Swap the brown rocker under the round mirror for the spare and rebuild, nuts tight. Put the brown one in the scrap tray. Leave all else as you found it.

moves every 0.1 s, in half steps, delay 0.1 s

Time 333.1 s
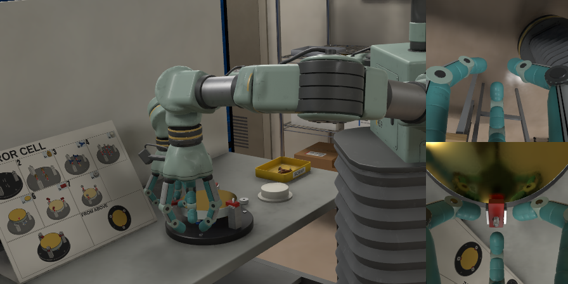C516 R464643616500600500478500403037t500473632i523513632m478513632e518578662 L480610510500600500499500600029t500523646i520489647m481489647e536544466

hold
Ri499500500
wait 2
R503478503500494500500
R504454507500488500500
R503420518500480500500
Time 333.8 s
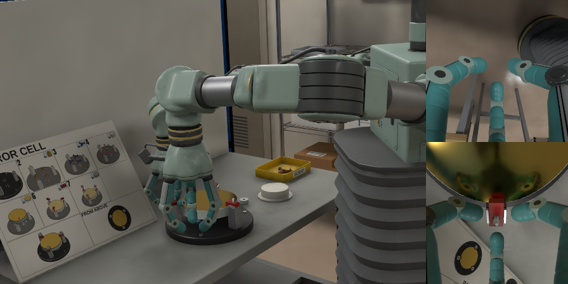C516 R464640616500600500480500402035t500474633i522513632m478513632e518576663 L480610510500600500499500600029t500523646i520489647m481489647e536544466

R504396535500476500500
R502380563500470500500
R503374588500464500500
R500372606500460500500
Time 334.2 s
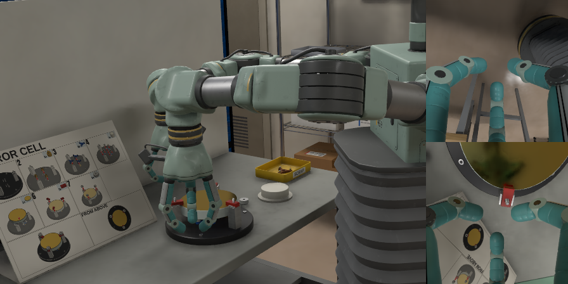C516 R464623624500600500496500400035t500474633i522513632m478513632e520564669 L480610510500600500499500600029t500523646i520489647m481489647e536544466

R498372612498458499500
R499378616500456500500
R499394623500454500500
R498436629500454500500
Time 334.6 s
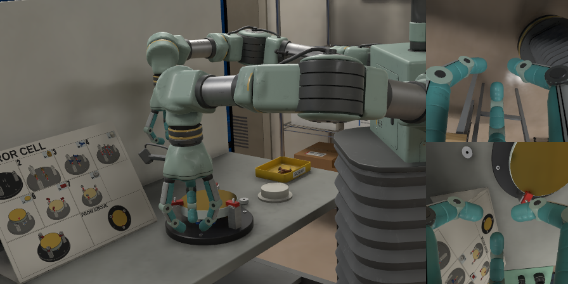C516 R464603643500600500520500402035t500474633i522513632m478513632e526551677 L480610510500600500499500600029t500523646i520489647m481489647e536544466

R496488628500454500500
R498558593500452500500
R499612554502452501500
R501648519502454501500
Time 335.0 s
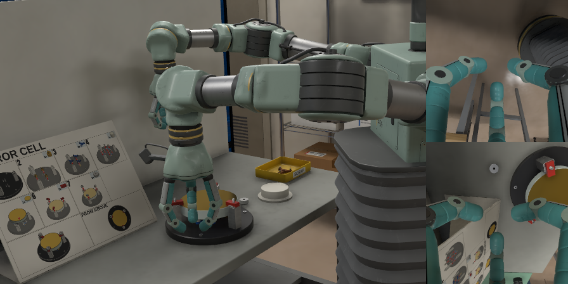C516 R463608660500600499545499411035t500474633i522513632m478513632e530553683 L480610510500600500499500600029t500523646i520489647m481489647e536544466

R503660505502456501500
R506660502500458500500
R510652501500460500500
R510634501500462500500
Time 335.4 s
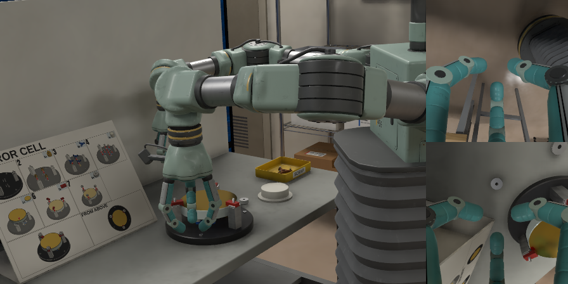C516 R463634660501600500565499424035t500474633i522513632m478513632e529567685 L480610510500600500499500600029t500523646i520489647m481489647e536544466

R507614498499466502500
R503588497499472502500
R502568494499478502500
R501540496
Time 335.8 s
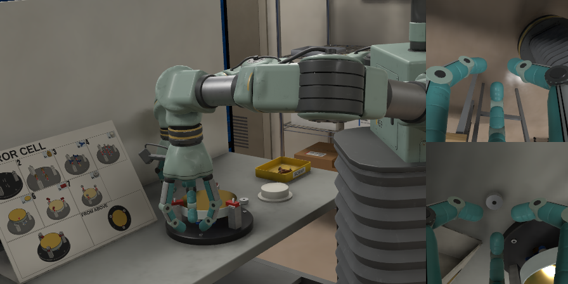C516 R463651660500600500577499436035t500474633i522513632m478513632e529576684 L480610510500600500499500600029t500523646i520489647m481489647e536544466

hold
hold
hold
hold
R498508499
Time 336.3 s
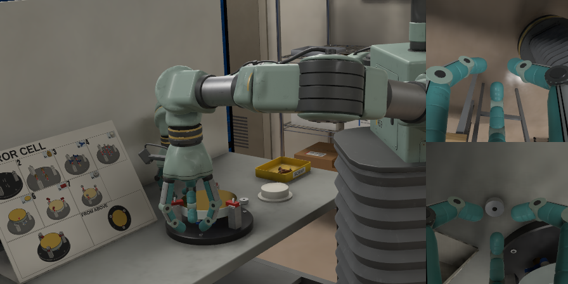C516 R463654660500600500579500439035t500474633i522513632m478513632e529578683 L480610510500600500499500600029t500523646i520489647m481489647e536544466

R496520501
R494532500
R494538500
R496536499
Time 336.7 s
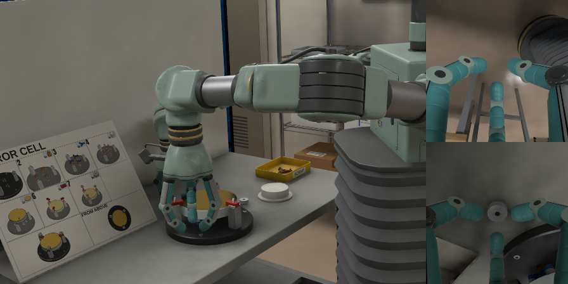C516 R462658660500600500579500439035t500474633i522513632m478513632e528581681 L480610510500600500499500600029t500523646i520489647m481489647e536544466

R501528498
R503516497
hold
R502500499
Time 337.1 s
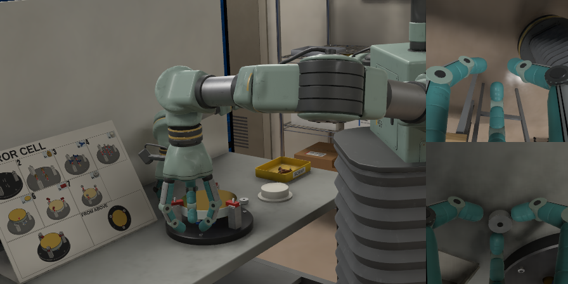C516 R461662660500600500579500438035t500474633i522513632m478513632e527583680 L480610510500600500499500600029t500523646i520489647m481489647e536544466

Rt500504500i497498500m503498500
Ri496498500m504498500
R504498501t500504500i496498500m504498500
Rt500503500i496498500m504498500
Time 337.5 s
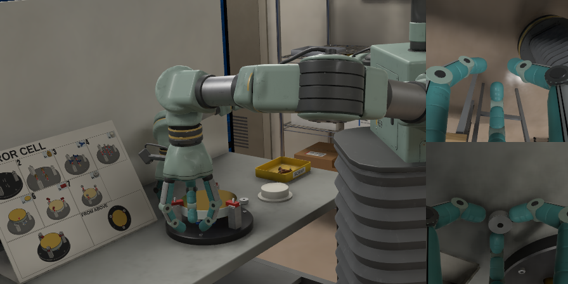C516 R461662660500600500579500438028t500478633i519512632m481511632e527583680 L480610510500600500499500600029t500523646i520489647m481489647e536544466

Rt500503500i496497500m504498500
Rt500503500i496497500m504498500
Rt500504500i501500500m501500500
Rt500504500i501501500m499500500
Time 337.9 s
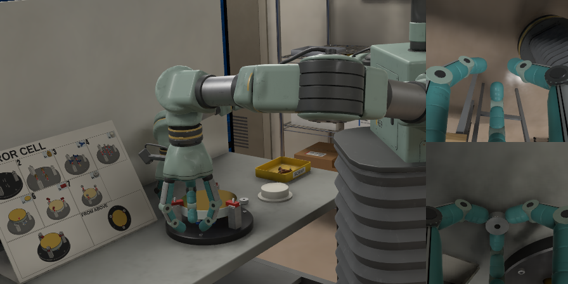C516 R462662660500600500579500438022t500481633i517509633m483510633e527583680 L480610510500600500499500600029t500523646i520489647m481489647e536544466

Rt500500499i497499498m503498498
Rt500501497i492496496m507496496
Rt500503496i490494494m510494494
Rt500505497i491495495m509496495
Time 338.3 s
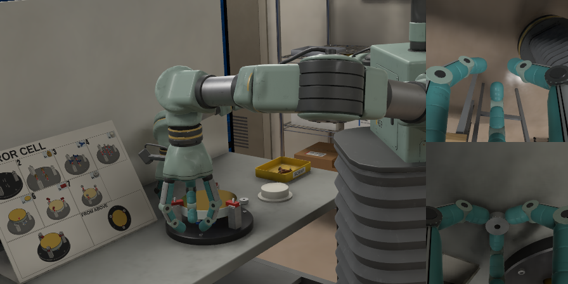C516 R461662660500600500579500438020t500481632i516509632m484508632e527583680 L480610510500600500499500600029t500523646i520489647m481489647e536544466

Ri492496496
hold
hold
R502478499500472500500
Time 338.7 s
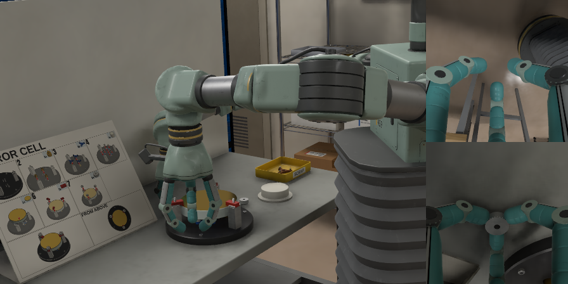C516 R462662660500600500579500438020t500482632i516509632m485509632e527583680 L480610510500600500499500600029t500523646i520489647m481489647e536544466

R502456501500440500500
R502418501500404500500
R506388500500382500500
R509360498500368500500
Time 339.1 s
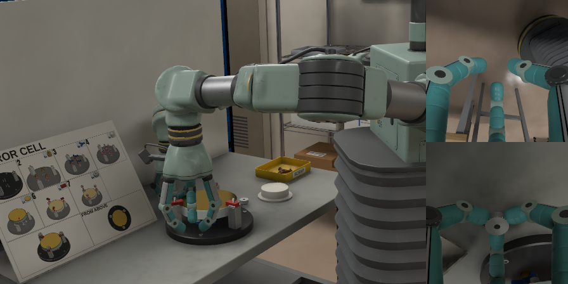C516 R461653660500600500597500477020t500482632i516509632m485509632e527576682 L480610510500600500499500600029t500523646i520489647m481489647e536544466

R511344497500364500500
R509336498500362500500
R508334500500362500500
R505334497500360500500
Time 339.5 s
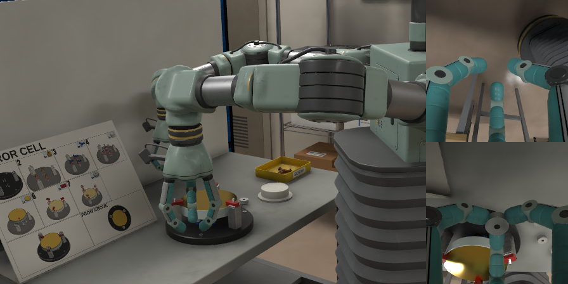C516 R462627660500600500586500551020t500482632i516509632m485509632e529560684 L480610510500600500499500600029t500523646i520489647m481489647e536544466

R505338489500360500500
R505352468501360498500
R506378443501360498500
R507436406500360500500
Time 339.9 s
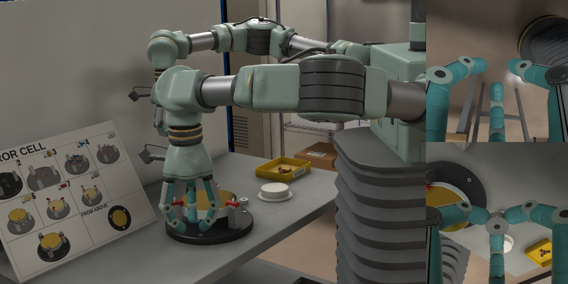C516 R463603656500600500525500597020t500482632i516509632m485509632e530544680 L480610510500600500499500600029t500523646i520489647m481489647e536544466

R508496379500360500500
R511554370500360500500
R512586374500362500500
R512598387500362500500
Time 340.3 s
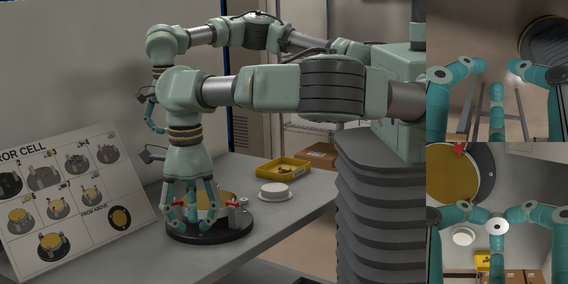C516 R464607637500600500449500586020t500482632i516509632m485509632e525544672 L480610510500600500499500600029t500523646i520489647m481489647e536544466

R512596397500362500500
R511586412498362499500
R511576426498364499500
R508564444498376499500
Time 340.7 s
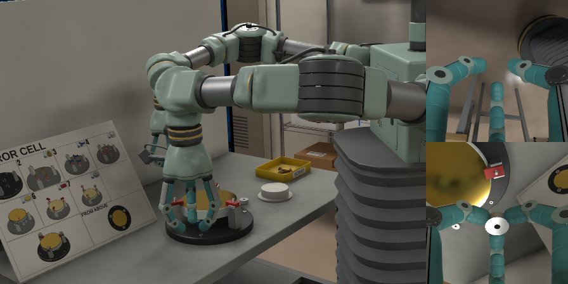C516 R465622621500600500404500526020t500482632i516509632m485509632e520551665 L480610510500600500499500600029t500523646i520489647m481489647e536544466

R507552461498396501500
R505540476499432502500e488518476
R503530488499464502500
R503522497
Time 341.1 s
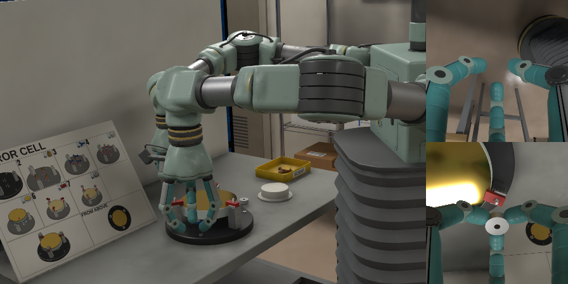C516 R465630616500600500402500480020t500482632i516509632m485509632e518554661 L480610510500600500499500600029t500523646i520489647m481489647e536544466

R504514501
R503508503
hold
hold
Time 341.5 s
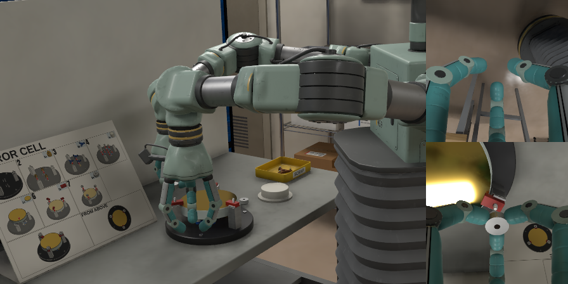C516 R465632616500600500402500478020t500482632i516509632m485509632e518555661 L480610510500600500499500600029t500523646i520489647m481489647e536544466

hold
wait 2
R503502503500510500500
R503508503500522500500
R503512503500532500500
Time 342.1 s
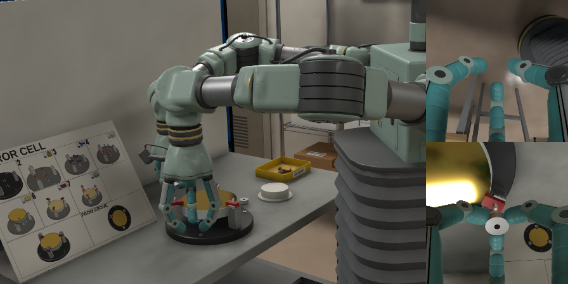C516 R465633616500600500402500483020t500482632i516509632m485509632e518556661 L480610510500600500499500600029t500523646i520489647m481489647e536544466

R502514501500534500500
R504514501500536500500
R504512501500534500500t500504498i491496494
R503512503500524500500
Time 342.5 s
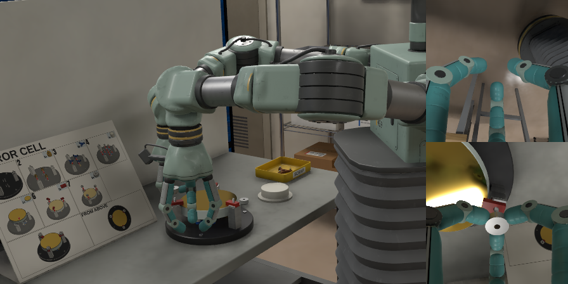C516 R465636616500600500400500502020t500482632i516509632m485509632e517558661 L480610510500600500499500600029t500523646i520489647m481489647e536544466

R503510503
hold
hold
hold
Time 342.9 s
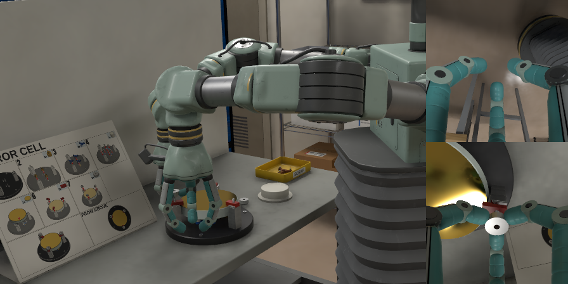C516 R465637616500600500400500508019t500482632i515509632m485509632e517559661 L480610510500600500499500600029t500523646i520489647m481489647e536544466

hold
R502500501
hold
R502502501
R502502501
R502502501
